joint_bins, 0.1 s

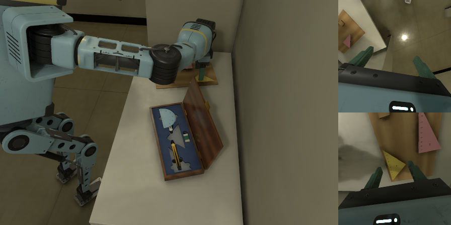R joints 98 53 -80 73 81 -84 59, 571 -427 54, -2 -1 -100, 64 77 -2, 70. L joints 122 9 -72 88 95 -109 81, 468 -5 305, 0 0 -100, 0 100 0, 110. Torso joints 414. Base. Camera -165 -944 803, 48 45 -76, 69 -72 0

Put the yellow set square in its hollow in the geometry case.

127 126 128 124 128 130 126 162 128 128 128 128 128 128 128 255 128 128 128 128
